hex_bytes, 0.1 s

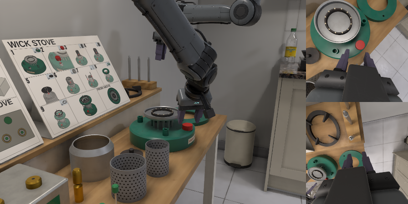R 34 141 1276, -12 99 6, 44 0 90, 32. L 117 291 821, -6 84 54, 99 -2 15, 47. Base. Camera 400, 0 27 96, 100 0 0

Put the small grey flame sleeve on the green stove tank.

800800800800800800AA07E079978A8327A27401AF800800800
